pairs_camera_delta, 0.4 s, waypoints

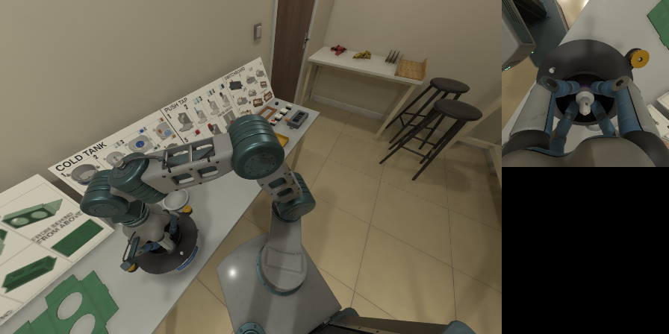R -270 219 520, 0 64 77, -78 -48 40, 35, tips 0 -27 158, 26 0 157, 0 27 157, -27 0 157. Base. Camera 680, 0 -64 -77

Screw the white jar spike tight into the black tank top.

position x=+0 y=+0 z=+1 rotation rx=+0.5 ry=-33.7 rz=-40.5 grip=+2 thumb thumb_x=+0 thumb_y=-1 thumb_z=+0 index index_x=+3 index_y=+0 index_z=+1 middle middle_x=+0 middle_y=+1 middle_z=+0 ring ring_x=+0 ring_y=+0 ring_z=+0 | base forward=+0 left=+0 turn_left=+0.0
